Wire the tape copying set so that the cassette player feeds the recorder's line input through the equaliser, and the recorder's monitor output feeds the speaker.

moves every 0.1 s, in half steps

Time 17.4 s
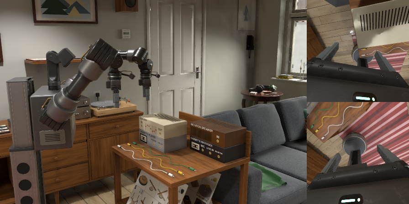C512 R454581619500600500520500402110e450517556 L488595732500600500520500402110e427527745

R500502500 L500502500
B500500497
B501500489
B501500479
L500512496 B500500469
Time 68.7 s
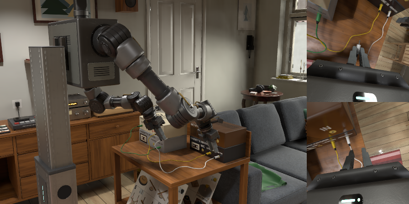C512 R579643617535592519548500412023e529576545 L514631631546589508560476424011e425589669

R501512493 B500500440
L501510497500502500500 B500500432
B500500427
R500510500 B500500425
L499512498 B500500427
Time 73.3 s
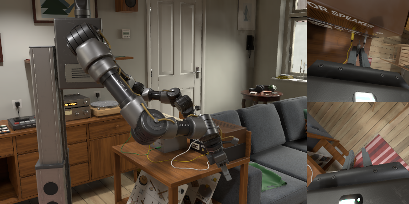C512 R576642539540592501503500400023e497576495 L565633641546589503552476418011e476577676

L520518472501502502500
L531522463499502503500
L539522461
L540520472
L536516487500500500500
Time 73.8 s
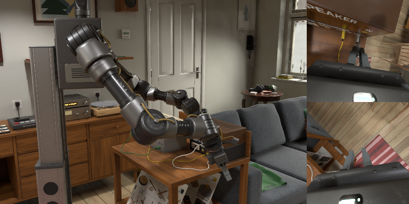C512 R576642539540592501503500400023e497576495 L573635632545589502552476418011e484573667

L527512500
L517512507
L514510511
L511512508
L513510509
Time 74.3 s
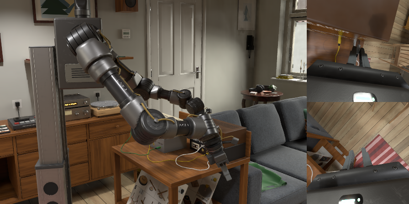C512 R576642539540592501503500400023e497576495 L579636634545589502552476418011e488570665

L516510510
L516510510
L518512509
L518512509
L519510511
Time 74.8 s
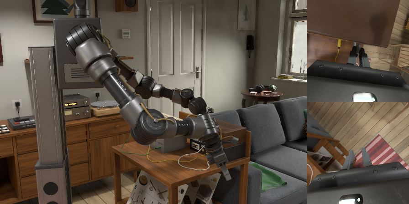C512 R576642539540592501503500400023e497576495 L581636635544590502552476418011e491567663

hold
hold
L503510501
L496510497
hold
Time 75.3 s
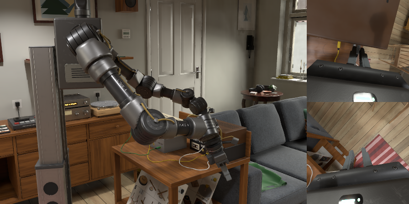C512 R576642539540592501503500400023e497576495 L582636636545589502552476418011e491567664

hold
L496510497
hold
L496510497500502500514
L496510497500502500513
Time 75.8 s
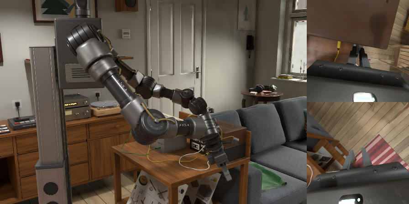C512 R576642539540592501503500400023e497576495 L582636636545589502552476418011e490568664

L499510498
hold
L497508499
L482490495498500501500e489508519
L462468494e475520530
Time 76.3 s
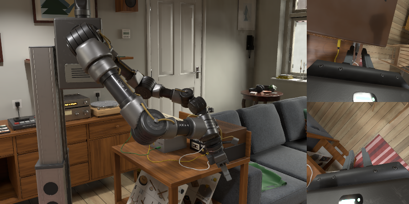C512 R576642539540592501503500400023e497576495 L581634635545589502551476418024e489568665

L437452491e457534530
L419450489
L409462491
L409480496
L430492499
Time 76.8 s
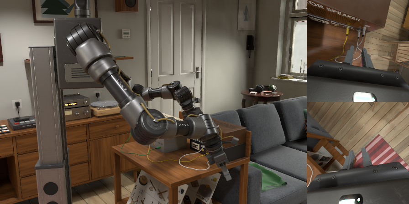C512 R576642539540592501503500400023e497576495 L560620633546589501551475418024e474581668

L455498500
L479504499
hold
hold
hold
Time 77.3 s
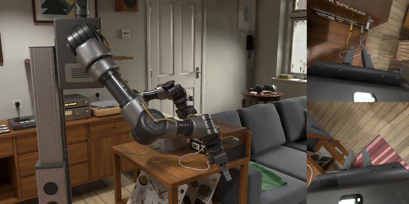C512 R576642539540592501503500400023e497576495 L555618633545589501551475418024e469585663

hold
hold
hold
hold
hold
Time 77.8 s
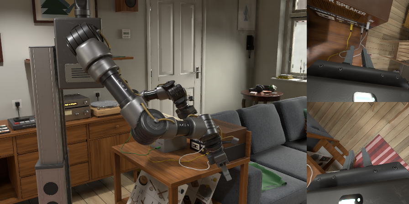C512 R576642539540592501503500400023e497576495 L554618633545589502551476418024e469585663

hold
hold
hold
hold
hold
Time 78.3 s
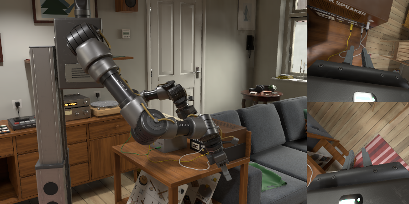C512 R576642539540592501503500400023e497576495 L555618633545589502551476418024e469585663

done
